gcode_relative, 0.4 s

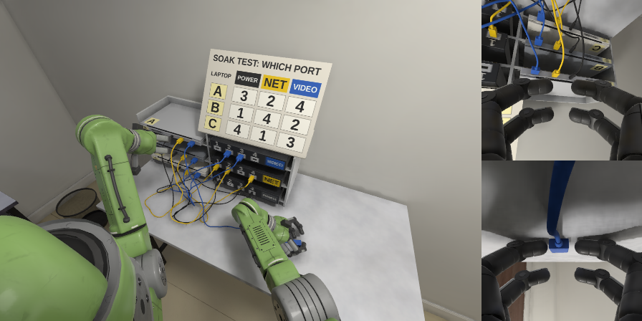R 537 -2 816, 29 -74 -61, 93 36 0, 27, tips 18 -22 130, 18 21 130, -18 22 131, -18 -22 131. L 493 522 1111, 70 25 -66, -34 94 0, 18, tips 18 17 130, 18 -17 130, -18 -16 131, -18 17 131. Base. Head 25 41. Camera 106 37 1532, 68 32 -66, 42 -91 0

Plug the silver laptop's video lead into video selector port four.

T1 G91 G1 X0.1 Y1.6 Z0.2 A-0.1 B-0.3 C0.0 S17.9
T1 M100 (thumb) -0.1 4.9 -0.4
T1 M100 (index) 0.0 -4.6 -0.8
T1 M100 (middle) 0.0 -6.3 0.1
T1 M100 (ring) 0.0 6.2 -0.5
T2 G91 G1 X0.4 Y0.1 Z-0.2 A0.0 B0.0 C0.0 S17.5
